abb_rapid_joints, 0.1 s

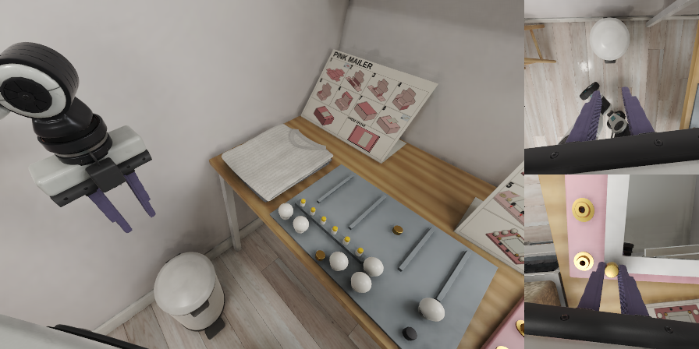R joints 71 94 -102 61 -73 64 -167, 253 -733 54, 0 0 -100, 77 63 0, 22. L joints 102 77 -93 133 98 -94 -64, 319 303 224, 0 0 -100, 86 -51 0, 36. Torso joints 376. Base. Camera 148 19 586, 67 16 -73, 23 -97 0
T_ROB_R: MoveAbsJ [70.8,93.8,-101.6,60.6,-72.5,64.2,-166.6], vmax, fine, tool0;
T_ROB_R: g_MoveTo 22.3;
T_ROB_L: MoveAbsJ [101.6,77.4,-93.0,133.1,97.5,-94.3,-64.4], vmax, fine, tool0;
T_ROB_L: g_MoveTo 35.5;
Set_torso [376.3];
Set_base [0.0,0.0,0.0];

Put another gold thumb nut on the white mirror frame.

T_ROB_R: MoveAbsJ [70.2,93.1,-102.2,59.6,-71.4,63.4,-167.5], vmax, fine, tool0;
T_ROB_R: g_MoveTo 16.9;
